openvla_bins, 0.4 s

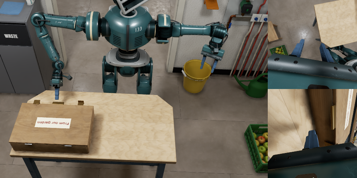R -492 56 1949, -5 100 5, 1 5 -100, 0. L 399 -112 1660, -20 86 47, -89 -35 27, 50. Base. Camera 1586, 3 -66 -75

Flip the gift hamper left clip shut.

171 132 140 128 128 128 0 128 128 128 128 128 128 116 128 128 128
